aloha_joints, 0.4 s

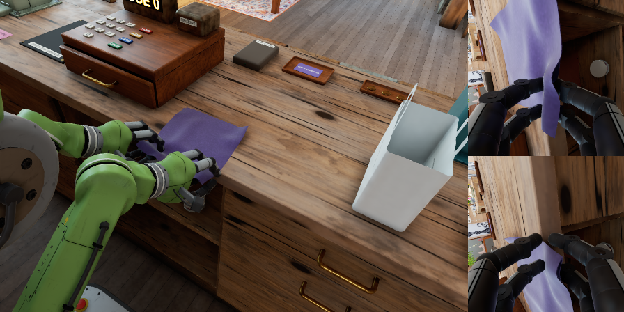R joints -10 -51 30 138 140 76 0, 413 -215 912, 81 -16 -56, -55 11 -83, 6, tips 18 -11 146, 18 10 147, -18 9 147, -18 -8 147. L joints -57 -37 48 109 -6 -93 63, 413 -66 911, 78 -21 -59, -56 16 -81, 1, tips 19 10 145, 18 -7 144, -18 -8 145, -18 8 144. Torso joints 638. Camera 51 -458 1414, 63 32 -71, 51 -86 7
[-0.996, -0.637, 0.844, 1.904, -0.107, -1.617, 1.108, 0.00, 0.019, 0.010, 0.145, 0.018, -0.007, 0.144, -0.018, -0.008, 0.145, -0.018, 0.008, 0.144, -0.174, -0.892, 0.524, 2.404, 2.436, 1.318, -0.007, 0.05, 0.018, -0.011, 0.146, 0.018, 0.010, 0.147, -0.018, 0.009, 0.147, -0.018, -0.008, 0.147, 0.638]

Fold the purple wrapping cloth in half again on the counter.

[-0.999, -0.638, 0.844, 1.904, -0.109, -1.617, 1.111, 0.00, 0.019, 0.001, 0.142, 0.018, 0.004, 0.140, -0.018, 0.004, 0.139, -0.018, -0.004, 0.139, -0.179, -0.894, 0.519, 2.405, 2.433, 1.313, 0.002, 0.00, 0.018, -0.005, 0.147, 0.018, 0.003, 0.147, -0.018, 0.000, 0.147, -0.018, 0.000, 0.147, 0.638]
